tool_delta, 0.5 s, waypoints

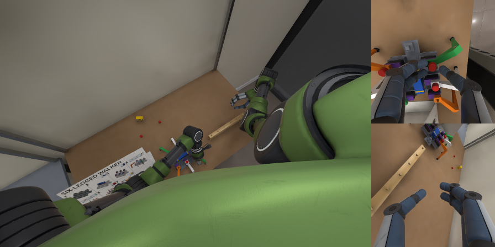R 307 822 459, -77 59 -24, -64 -73 25, 27, tips 0 -22 146, 12 21 147, -12 22 147. L 58 907 157, 0 100 0, 35 0 -94, 22, tips 0 20 145, 12 -19 146, -12 -19 146. Base. Camera 1006, 0 93 38, 100 0 0

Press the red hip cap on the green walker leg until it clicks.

R500500500500500500501t500500499i500500500m500500500 L500495489500501500485t500492500i500508500m500508500 B500500500
